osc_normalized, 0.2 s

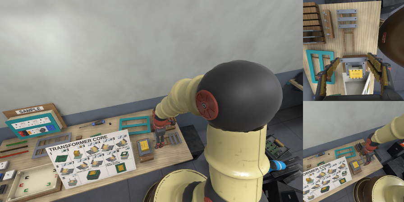R 386 64 903, 0 6 -100, -100 -3 0, 95. Base. Camera 51 174 1669, 64 -15 -75, -22 -97 0

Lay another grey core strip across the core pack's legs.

[-0.023, 0.177, 0.005, 0.000, 0.000, 0.000, -0.39, 0.000, 0.000, 0.000]
